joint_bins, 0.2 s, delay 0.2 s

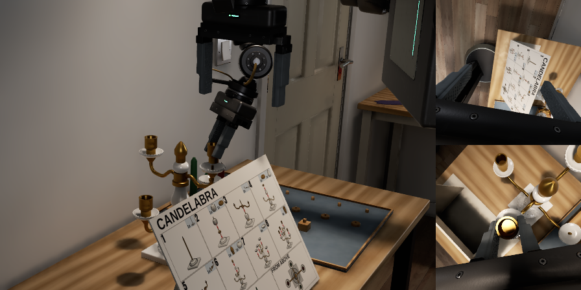R joints 94 26 -115 125 -56 -33 -28, 481 -127 1078, 38 21 -90, 49 -87 0, 29. L joints 138 42 -121 126 -73 30 -130, 420 295 1307, 0 0 -100, 87 -50 0, 110. Torso joints 930. Camera 399 1166 1507, 5 -95 -31, -100 -7 3

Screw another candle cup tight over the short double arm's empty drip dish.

128 128 128 128 128 128 128 41 128 128 128 127 128 128 127 255 128
